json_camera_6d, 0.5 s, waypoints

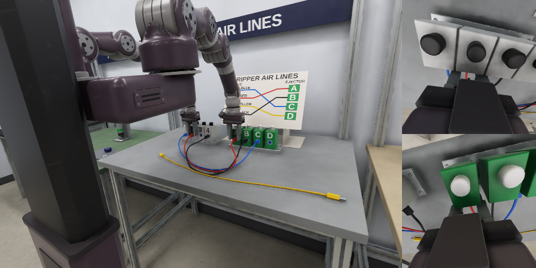R 167 17 1011, 9 95 28, 84 8 -54, 35. L -49 -5 1151, 9 95 29, 84 9 -54, 35. Base. Camera 1200, -8 -96 -28
{"right": {"position": [0.167, 0.017, 1.011], "rotation": [0.541, -0.286, 0.791, 0.836, 0.080, -0.543], "gripper": 0.035}, "left": {"position": [-0.049, -0.005, 1.151], "rotation": [0.538, -0.289, 0.792, 0.838, 0.085, -0.539], "gripper": 0.035}, "base": [0.000, 0.000, 0.000]}

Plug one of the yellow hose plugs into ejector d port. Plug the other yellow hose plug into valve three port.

{"right": {"position": [0.180, 0.001, 0.938], "rotation": [0.600, -0.279, 0.749, 0.795, 0.104, -0.598], "gripper": 0.034}, "left": {"position": [-0.094, -0.037, 1.088], "rotation": [0.499, -0.285, 0.818, 0.862, 0.073, -0.501], "gripper": 0.035}, "base": [0.000, 0.000, 0.000]}
